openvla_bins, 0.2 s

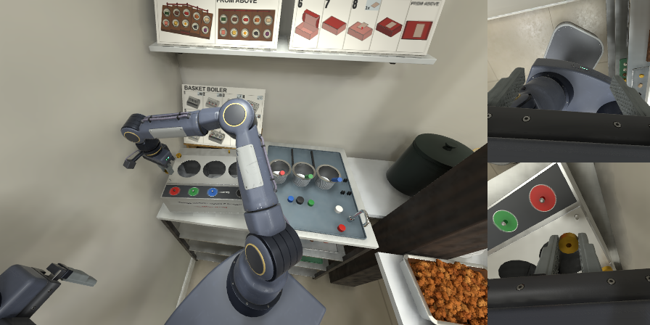R -308 31 706, 5 60 80, -90 -32 30, 23. L -311 259 284, 0 67 75, 40 -69 61, 110. Base. Head -47 48. Camera 766, 0 -67 -74

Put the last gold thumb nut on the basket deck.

120 141 144 127 116 115 0 128 128 128 128 128 128 255 128 128 128 128 128
